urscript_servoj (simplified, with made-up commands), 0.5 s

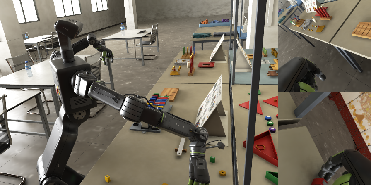R joints 70 72 -106 58 68 -79 105, 304 -692 24, -24 10 -97, -39 -92 0, 19, tips 15 31 123, 23 65 125, 6 66 124, -10 40 65, -22 39 59. L joints 97 96 -72 121 77 -85 44, 379 448 336, 0 0 -100, -94 -34 0, 35, tips 15 -12 124, 15 -81 126, 6 -43 74, -10 -41 66, -22 -39 59. Torso joints 458. Base. Camera -168 -1277 756, 38 85 -36, 89 -44 -10
right: servoj([1.2180, 1.2646, -1.8453, 1.0208, 1.1898, -1.3725, 1.8261])
right: rq_move(204)
right: set_thumb([0.015, 0.031, 0.123])
right: set_index([0.023, 0.065, 0.125])
right: set_middle([0.006, 0.066, 0.124])
right: set_ring([-0.010, 0.040, 0.065])
right: set_little([-0.022, 0.039, 0.059])
left: servoj([1.6890, 1.6742, -1.2541, 2.1155, 1.3375, -1.4817, 0.7630])
left: rq_move(162)
left: set_thumb([0.015, -0.012, 0.124])
left: set_index([0.015, -0.081, 0.126])
left: set_middle([0.006, -0.043, 0.074])
left: set_ring([-0.010, -0.041, 0.066])
left: set_little([-0.022, -0.039, 0.059])
set_torso([0.458])
set_base([0.000, 0.000, 0.0000])

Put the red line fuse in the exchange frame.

right: servoj([1.2187, 1.2653, -1.8450, 1.0224, 1.1889, -1.3733, 1.8266])
right: rq_move(224)
right: set_thumb([0.015, 0.034, 0.124])
right: set_index([0.023, 0.059, 0.125])
right: set_middle([0.006, 0.059, 0.125])
right: set_ring([-0.010, 0.040, 0.066])
right: set_little([-0.022, 0.039, 0.060])
left: rq_move(163)
left: set_little([-0.021, -0.038, 0.059])
set_base([0.000, 0.000, 0.0002])
